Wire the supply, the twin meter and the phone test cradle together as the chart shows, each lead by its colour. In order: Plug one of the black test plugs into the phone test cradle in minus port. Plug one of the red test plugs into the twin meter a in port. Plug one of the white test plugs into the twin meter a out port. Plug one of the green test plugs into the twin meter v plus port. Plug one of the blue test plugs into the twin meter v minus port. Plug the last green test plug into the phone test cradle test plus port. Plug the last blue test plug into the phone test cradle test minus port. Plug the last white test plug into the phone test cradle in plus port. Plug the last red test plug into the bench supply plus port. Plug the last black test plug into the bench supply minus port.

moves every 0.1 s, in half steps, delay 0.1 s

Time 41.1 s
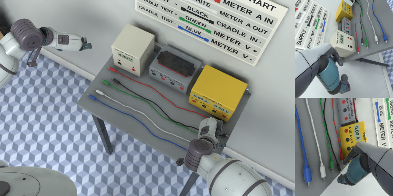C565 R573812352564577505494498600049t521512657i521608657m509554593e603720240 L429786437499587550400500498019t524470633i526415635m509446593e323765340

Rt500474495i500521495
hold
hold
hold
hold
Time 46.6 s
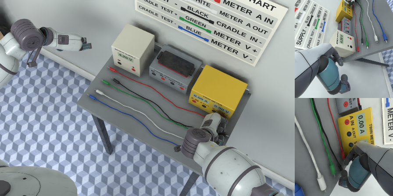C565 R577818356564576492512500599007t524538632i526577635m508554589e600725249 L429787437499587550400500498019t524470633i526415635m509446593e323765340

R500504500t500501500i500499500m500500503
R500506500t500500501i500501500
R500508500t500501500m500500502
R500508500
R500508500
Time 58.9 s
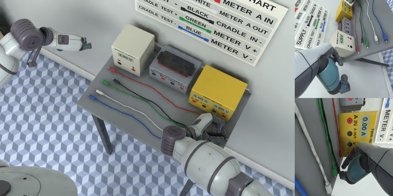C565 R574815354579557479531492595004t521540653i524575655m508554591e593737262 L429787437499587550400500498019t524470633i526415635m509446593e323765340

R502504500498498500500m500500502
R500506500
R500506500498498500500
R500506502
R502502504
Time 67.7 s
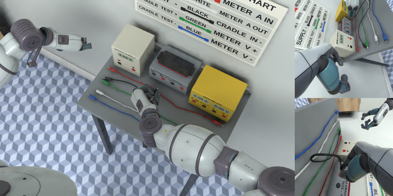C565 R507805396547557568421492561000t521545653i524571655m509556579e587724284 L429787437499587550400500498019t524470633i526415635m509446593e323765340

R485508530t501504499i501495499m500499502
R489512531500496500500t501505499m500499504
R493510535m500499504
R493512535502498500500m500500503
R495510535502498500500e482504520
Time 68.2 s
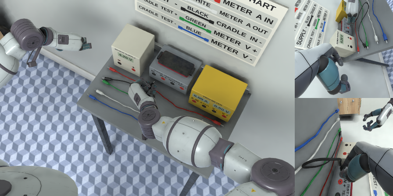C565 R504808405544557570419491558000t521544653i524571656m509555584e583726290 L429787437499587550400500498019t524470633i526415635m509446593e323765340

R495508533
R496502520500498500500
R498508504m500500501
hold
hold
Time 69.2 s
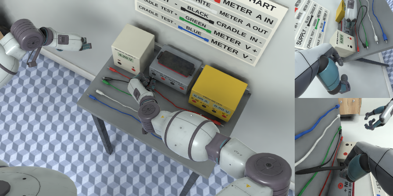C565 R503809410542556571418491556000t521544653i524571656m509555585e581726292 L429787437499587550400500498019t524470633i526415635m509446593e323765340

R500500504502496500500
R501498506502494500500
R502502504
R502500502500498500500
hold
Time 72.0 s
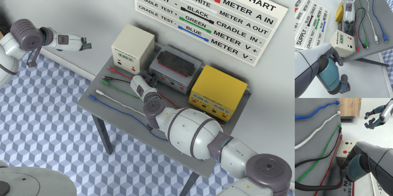C565 R505809414540555573416491553000t522545653i525571656m509555582e581726292 L429786437499587550400500498019t524470633i526415635m509446593e323765340

Rt500508497m500501498
hold
hold
hold
Rt501507498i501493498
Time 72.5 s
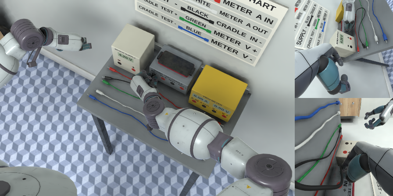C565 R505809414540555573416491553000t521545653i525571656m509556579e581726292 L429787437499587550400500498019t524470633i526415635m509446593e323765340

Rm500499501
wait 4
R502500502
hold
R502500504t501508498i501492497
Rt501510498i501490497m500501499
R503500506t501511497i501489497
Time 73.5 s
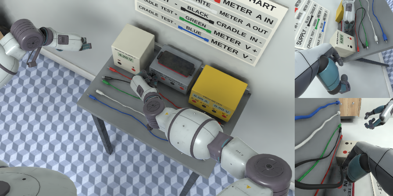C565 R505809414540555573416491553000t521545653i524570655m509555580e581726292 L429787437499587550400500498019t524470633i526415635m509446593e323765340

Rt502513496i502488496
R505500508t502514495i503486495
Rt502515495i503485495m500500499
R505500508i502485495
R505502508
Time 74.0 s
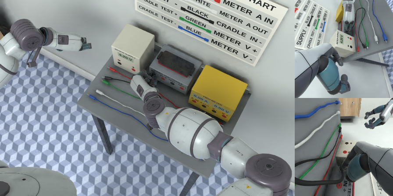C565 R505809414540555573416491553000t522546653i525570656m509556579e581726292 L429786437499587550400500498019t524470633i526415635m509446593e323765340

R507502509
R507500509
R507500509
R509502511
hold
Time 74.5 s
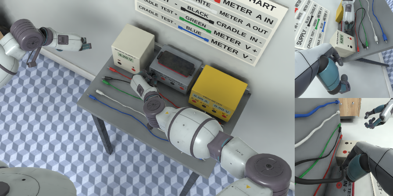C565 R505809415539556573416491553000t522546653i524570656m509556578e581726292 L429786437499587550400500498019t524470633i526415635m509446593e323765340

hold
R509500511
hold
hold
R507502509
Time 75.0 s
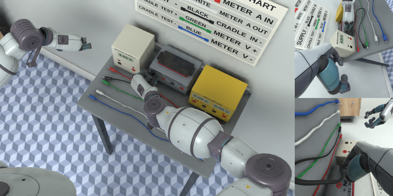C565 R506809415539556573416491553000t522546653i524570656m509556578e581726292 L429786437499587550400500498019t524470633i526415635m509446593e323765340

hold
Rt501518494i503482493
Rt502522492i504477491
Rt502523491i504477490
hold
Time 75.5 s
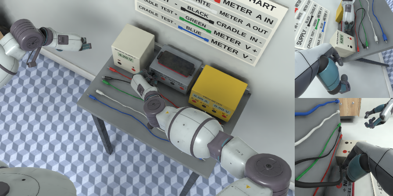C565 R506809415540556573416491553000t522546653i524569655m509556578e581726293 L429786437499587550400500498019t524470633i526415635m509446593e323765340

R507500511
Ri504477491
hold
R509500513
hold
R509502513
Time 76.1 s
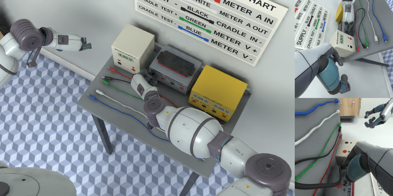C565 R506809415540556573416491553000t522546653i524569655m509556578e581726293 L429786436499587550400500498019t524470633i526415635m509446593e323765340

Rt502522492i504476490
hold
R510502515
R509506513i493475489
hold
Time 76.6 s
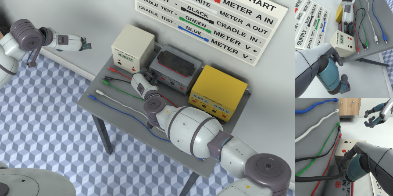C565 R506808415540555573416490554000t525546653i538568656m509556578e581726293 L429786436499587550400500498019t524470633i526415635m509446593e323765340

hold
Rt504522492i499475489
Rt502522492i500476489
hold
hold
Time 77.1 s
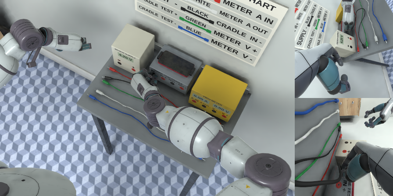C565 R506808415540556573416490553000t524546653i531569656m509556578e581726293 L429786436499587550400500498019t524470633i526415635m509446593e323765340

hold
R509506511t499521492i495477490
R507506507t498519493i494479491
R506506503t499517494i495481492
R504504504t501512496i499485494
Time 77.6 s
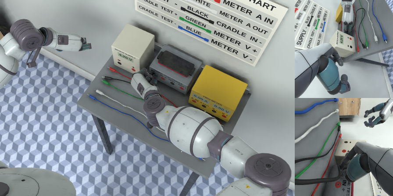C565 R506808415540556573416490553000t522547653i526569655m509556578e581726293 L429787437499587550400500498019t524470633i526415635m509446593e323765340

R506500503t503504499i504494498
Rt502500500i505500500
R504504504t501499500i504500500
Rt501498500i502499500
Ri501499499
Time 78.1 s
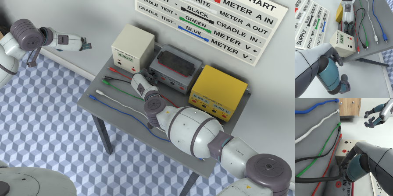C565 R506808415540555573416490553000t523546652i531572656m509556578e581726292 L429786437499587550400500498019t524470633i526415635m509446593e323765340

Rt500495500i499502499m500499502
Rt500491501i498506499m500499506
Rt499489501i495507499m500500507
Rt498490502i495504500m500500507
Rt497492501i496500500m500500507
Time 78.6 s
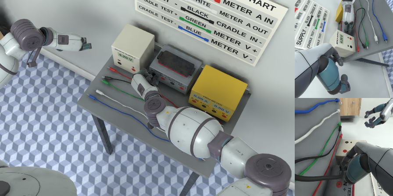C565 R506809415540555573416491553007t524540652i528578655m509555585e581727292 L429787437499587550400500498019t524470633i526415635m509446593e323765340

Rt497493501m500499506
Rt498499500i497499499m500499505
Rt499507499i499495498m500500501
Rt500513497i500490497m500500496
Rt500517496i502486496
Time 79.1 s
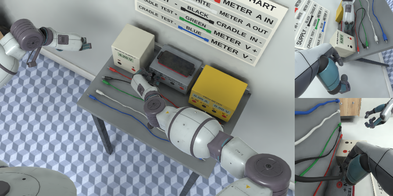C565 R506809415540555573416491553007t523537653i524575654m509554592e581727292 L429786437499587550400500498019t524470633i526415635m509446593e323765340

R500500500t500514496m500500496
R497504494i502491497m500500496
R497504492t500506498i501493498m500500496
R497504488t501504499m500500496
Rt502502500i501495499m500500496
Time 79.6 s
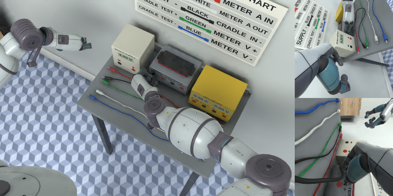C565 R506809415540555573416491553000t521547651i525572653m509554584e581727292 L429787437499587550400500498019t524470633i526415635m509446593e323765340

Rt502499501i500497500m500500496
R498504496t502497501i500499500m500501497
Rt502502500i501494498m500501499
Rt502509497i502488495
Rt502510497
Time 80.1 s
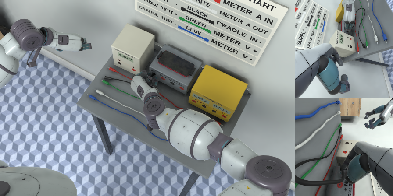C565 R506809414540555573416491553000t522547651i524571653m509556580e581728291 L429787437499587550400500498019t524470633i526415635m509446593e323765340

Rt502511497i502487496m500500499
hold
hold
Ri502486495
Rt503511496
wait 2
R502502500
R502502502
R504502504
R504502504
R505502506
hold
R505502508
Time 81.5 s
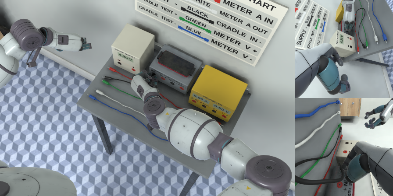C565 R506809414540555573416491553000t523547652i524571654m509555579e581727292 L429786437499587550400500498019t524470633i526415635m509446593e323765340

R507504507
R509502509e499494506
hold
R509502511
R509504511
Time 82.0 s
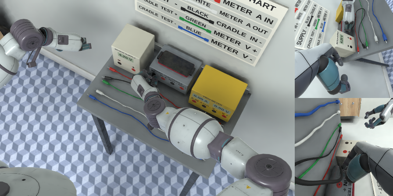C565 R506809415539555573415491553000t524547652i524570654m509555579e581726292 L429786437499587550400500498019t524470633i526415635m509446593e323765340

R509504511
R509504511
R509502513
R511502513
R511504513
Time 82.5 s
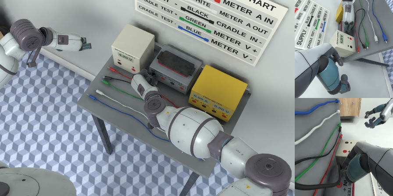C565 R506809415539555573415491553000t524547652i525570653m509555579e581726293 L429786436499587550400500498019t524470633i526415635m509446593e323765340

R511504513
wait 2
R509506509
R507506507
R507506505
R504504504
R504504502
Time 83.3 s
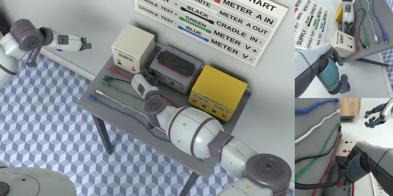C565 R506809415540555573416490553000t524547652i525570653m509555579e581726292 L429786437499587550400500498019t524470633i526415635m509446593e323765340

R502506500
R502504498
R500504496
hold
hold
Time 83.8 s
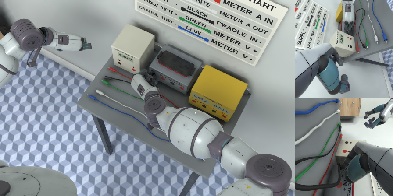C565 R506809415540555573416490553000t523547651i525570653m509555579e581727292 L429787437499587550400500498019t524470633i526415635m509446593e323765340

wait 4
R500504496t501508498i502490497
Rt500503499i500497499
R500504496t500499500i500500499
Ri500500499
Rt501499500i500500499
Rt501499500
Rt501499500i500499500
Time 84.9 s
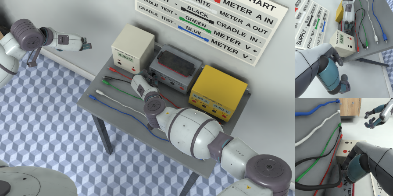C565 R506809414540555573416491553000t523545652i524573654m509555579e581727292 L429787437499587550400500498019t524470633i526415635m509446593e323765340

Rt501499500i500499500
Ri500499500
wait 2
R495486490498496500500
R490472481496492500500
R490464477496492500500t500499500m500500501e516454496
R493468475496496500500t499497501i500502501m500500502
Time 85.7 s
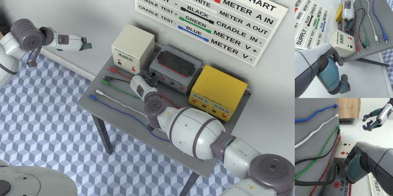C565 R504804411537557574414492550000t523544652i524573654m509555579e584721291 L429786437499587550400500498019t524470633i526415635m509446593e323765340

R499466470494500501500t499496501i500503501m500499509
R504468461492502501500t499496501i500504501m500499506
R516466460494504499500t499497501i499503501m500497506
R524474457494506499500m500499505
R530484461494508501500m500499504e522470474
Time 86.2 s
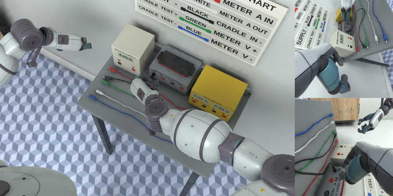C565 R507796401538560570415494552005t522539653i523578655m509552589e589711286 L429787437499587550400500498019t524470633i526415635m509446593e323765340

R537494466496510500500t500499500
R543500468498512500500i500501500m500501502
R547500467500514500500i500500499e520498462
R553500465500514500500t500498500i500501500
R557502462500514500500t500499500i500501500m500501501
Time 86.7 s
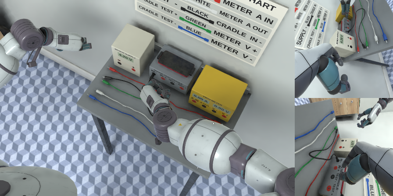C565 R519795392545561565421495561007t522538653i523578655m509554592e595709277 L429787437499587550400500498019t524470633i526415635m509446593e323765340

R562506460500516500500t500498500i500502500e523502447
R564506458500516498500t500499500
R566504457500516498500t500498500i500502500
R566506459500516500500e519500444
R564508460500516500500
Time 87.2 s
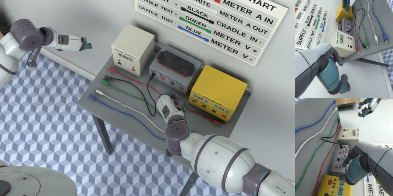C565 R537797380554561557430495571012t521535653i523580655m509554593e601710261 L429787437499587550400500498019t524470633i526415635m509446593e323765340

R565508461500516500500
R561510464500514500500e511500453
R557510468500514498500
R554512473500514498500
R548514477502514498500
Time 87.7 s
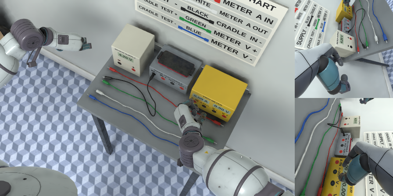C565 R553799371561561550440495580012t521535653i523581655m509554593e604710249 L429787437499587550400500498019t524470633i526415635m509446593e323765340

R546518481502514498500e502508480
R543522488502512496500
R543526492502512496500
R539530492502510498500
R537528492502510498500
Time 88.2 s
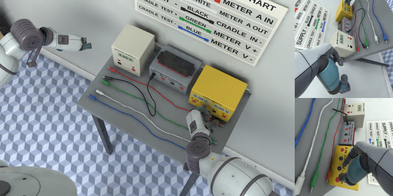C565 R565805367568559544449495586012t521535653i523581655m509554593e604714244 L429787437499587550400500498019t524470633i526415635m509446593e323765340

R536528494502510498500
R534528497502510496500e496512502
R530528497502508496500
R518518498
R508508497500502500500
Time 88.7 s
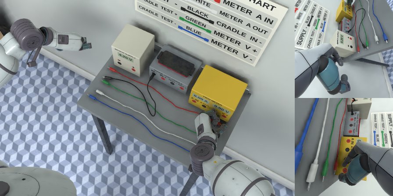C565 R573812366572557539455495589012t521535653i523581655m509554593e603717244 L429787437499587549400500498019t524470633i526415635m509446593e323765340

hold
hold
hold
R498506502
R498510502
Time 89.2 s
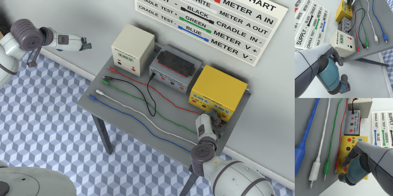C565 R573812366572557539456495590012t521535653i523581655m509554593e603718244 L429787437499587550400500498019t524470633i526415635m509446593e323765340

R498510500
R500508500
R500508500
R500508500
R498508500498500502500
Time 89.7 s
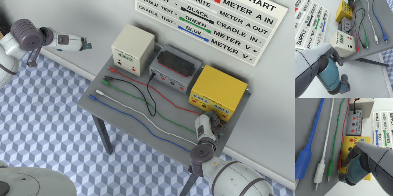C565 R573815366572557539456495590012t521535653i523581655m509554593e603719244 L429787437499587550400500498019t524470633i526415635m509446593e323765340

R498508500498502502500
R498508498500504500500
R495508494500506500500
R493504495500512498500e496508519
R491504495500516498500
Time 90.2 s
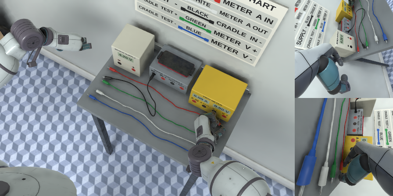C565 R573816365574557535461495592012t521535653i523581655m509554593e602721247 L429786437499587550400500498019t524470633i526415635m509446593e323765340

R492504497500518498500
R492504497500520498500
R489504495500520498500i500499500
R489504495500520498500i500499499
R490502499500520498500e487516535
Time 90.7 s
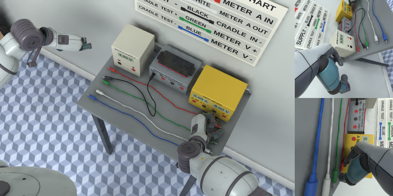C565 R570817363580556522477495597012t521535653i523581655m509554593e599726253 L429787437499587550400500498019t524470633i526415635m509446593e323765340

R492500499500522498500
R492500501500522498500
R492500501500522498500i500500501
R490500501500522498500
R490500499500522498500
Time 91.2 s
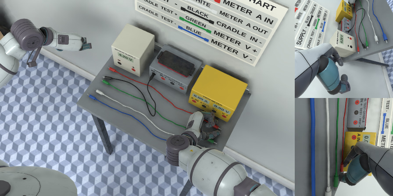C565 R569817363583556505497495600012t521535653i523582655m509554593e595731261 L429786437499587550400500498019t524470633i526415635m509446593e323765340

R490500499500520496500e481516534
R494500499500520496500
R492500501500520498500
R492502501498522498500
R492500501500522498500
